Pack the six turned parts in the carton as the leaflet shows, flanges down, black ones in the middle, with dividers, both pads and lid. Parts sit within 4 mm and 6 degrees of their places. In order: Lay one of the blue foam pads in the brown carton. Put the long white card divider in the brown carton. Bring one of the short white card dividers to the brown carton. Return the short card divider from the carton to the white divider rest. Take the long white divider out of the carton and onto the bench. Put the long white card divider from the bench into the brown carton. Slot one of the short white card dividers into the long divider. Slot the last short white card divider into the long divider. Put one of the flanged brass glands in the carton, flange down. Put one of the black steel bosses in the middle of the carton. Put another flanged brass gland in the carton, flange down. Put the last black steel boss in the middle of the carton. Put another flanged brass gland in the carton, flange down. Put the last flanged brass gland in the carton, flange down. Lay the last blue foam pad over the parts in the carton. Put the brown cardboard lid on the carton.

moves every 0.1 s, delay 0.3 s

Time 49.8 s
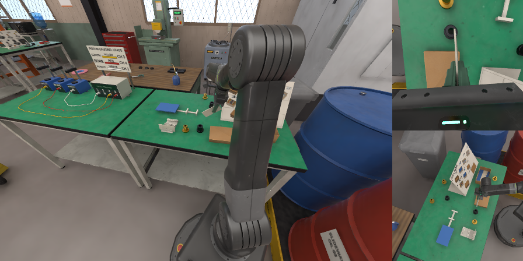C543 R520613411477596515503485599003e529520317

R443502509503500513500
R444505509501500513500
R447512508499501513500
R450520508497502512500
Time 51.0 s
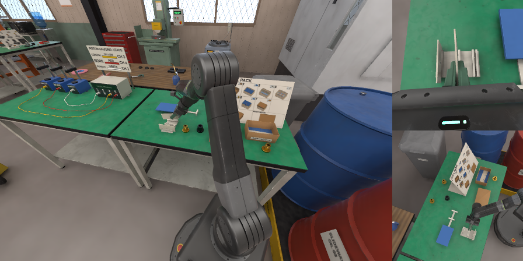C543 R457637421437576514518497598003e510537339

hold
hold
hold
hold
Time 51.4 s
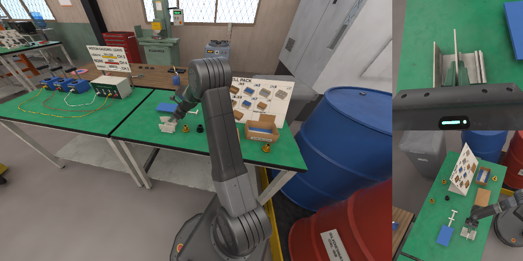C543 R456641421435575513520500598003e510538341

R501499499
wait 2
R501499499
hold
R501500499
R500504499500501500500
R500507499
R500507499
R500506499
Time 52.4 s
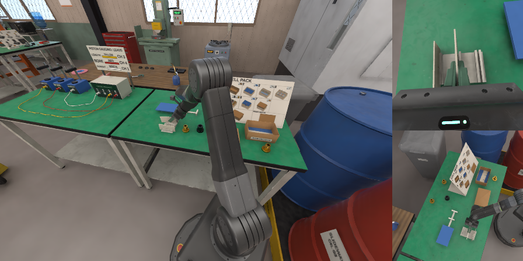C543 R456642421435575513521500598003e510539342

R500505499
R501506499
R501508499
R500509499
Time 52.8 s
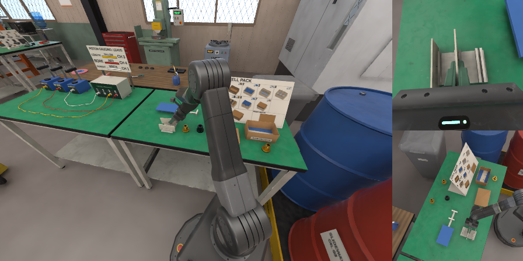C543 R456644422434574514521500598003e509540343

hold
hold
hold
hold
